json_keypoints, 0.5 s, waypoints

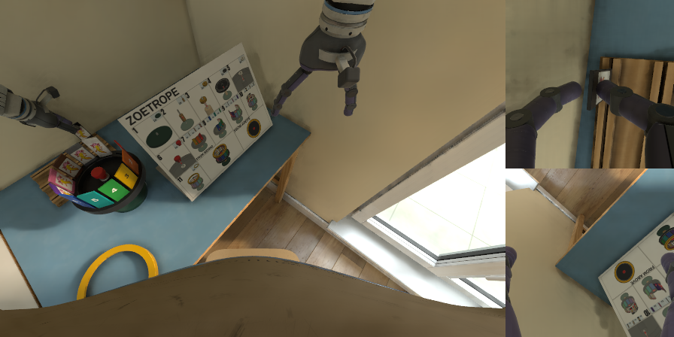R 392 -118 1043, 0 0 -100, 0 100 0, 126, tips 0 -74 146, 0 74 147. L 548 600 830, 46 9 -88, -47 -82 -33, 12, tips 0 14 146, 0 -15 146. Base. Camera 91 2 1327, 50 0 -86, 0 -100 0
{"right": {"points": [391.8, -117.6, 1163.3, 391.5, -191.0, 1043.5, 391.6, -44.9, 1043.1], "thumb": [0.0, -74.4, 146.1], "index": [0.0, 73.7, 146.7]}, "left": {"points": [491.8, 590.1, 935.5, 539.9, 587.3, 824.4, 555.2, 613.7, 835.1], "thumb": [0.0, 14.0, 145.8], "index": [0.0, -14.8, 146.4]}, "base": [0.0, 0.0, 0.000]}

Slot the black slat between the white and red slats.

{"right": {"index": [0.0, 73.6, 146.8]}, "left": {"points": [491.4, 590.3, 927.4, 542.5, 592.5, 818.3, 551.9, 608.8, 824.9], "thumb": [0.0, 4.8, 145.9], "index": [0.0, -6.3, 146.5]}, "base": [-0.1, 0.0, 0.000]}
